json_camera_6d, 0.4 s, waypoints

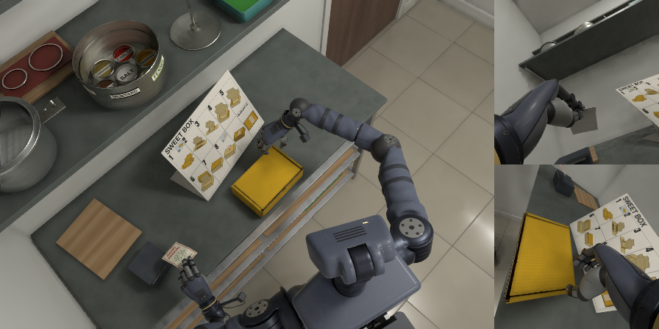R 101 -60 1633, 9 45 89, -95 30 -6, 43, tips 14 18 124, 21 76 125, 4 76 126, -13 77 121, -27 79 109. L -192 319 1426, -47 -65 60, 28 54 80, 0, tips 14 -39 124, 23 -49 125, 6 -52 125, -10 -43 56, -22 -42 51. Base. Camera 2392, -9 -45 -89
{"right": {"position": [0.101, -0.060, 1.633], "rotation": [0.294, 0.842, -0.453, -0.952, 0.301, -0.058], "gripper": 0.043, "thumb": [0.014, 0.018, 0.124], "index": [0.021, 0.076, 0.125], "middle": [0.004, 0.076, 0.126], "ring": [-0.013, 0.077, 0.121], "little": [-0.027, 0.079, 0.109]}, "left": {"position": [-0.192, 0.319, 1.426], "rotation": [0.838, -0.540, 0.072, 0.278, 0.537, 0.796], "gripper": 0.000, "thumb": [0.014, -0.039, 0.124], "index": [0.023, -0.049, 0.125], "middle": [0.006, -0.052, 0.125], "ring": [-0.010, -0.043, 0.056], "little": [-0.022, -0.042, 0.051]}, "base": [0.000, 0.000, 0.000]}

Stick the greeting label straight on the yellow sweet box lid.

{"right": {"position": [0.101, -0.060, 1.632], "rotation": [0.294, 0.842, -0.452, -0.952, 0.301, -0.058], "gripper": 0.043, "thumb": [0.015, 0.018, 0.124], "index": [0.021, 0.075, 0.125], "middle": [0.004, 0.076, 0.126], "ring": [-0.013, 0.077, 0.121], "little": [-0.027, 0.079, 0.109]}, "left": {"position": [-0.139, 0.268, 1.431], "rotation": [0.840, -0.543, 0.015, 0.308, 0.499, 0.810], "gripper": 0.000, "thumb": [0.016, -0.049, 0.121], "index": [0.023, -0.049, 0.124], "middle": [0.006, -0.048, 0.123], "ring": [-0.010, -0.043, 0.056], "little": [-0.021, -0.041, 0.052]}, "base": [0.000, 0.000, 0.000]}
